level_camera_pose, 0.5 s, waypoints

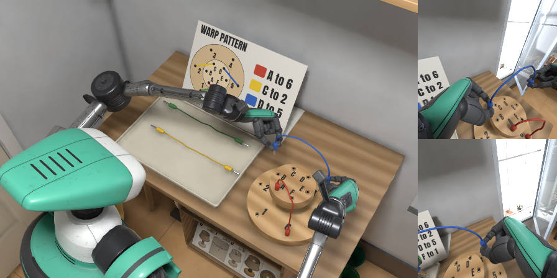R 266 1106 666, -23 66 71, 95 -1 31, 2, tips 16 35 125, 16 59 126, 7 45 62, -10 43 56, -22 41 51. L 133 1104 791, 37 77 -52, -81 -1 -59, 2, tips 14 -35 124, 16 -58 126, 7 -45 62, -10 -43 55, -22 -42 51. Base. Camera 1356, -4 80 59, 100 5 0
R567777417477566571595499531002t500500500i500500500m500500500r500500500l500500500 L533776448537577448419499441002t500500500i500500500m500500500r500500500l500500500 B500500500

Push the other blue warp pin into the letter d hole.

R568779414478566572596500529000t501515495i502486495r500499500 L536776446539575446419500442000t504487496i501513495
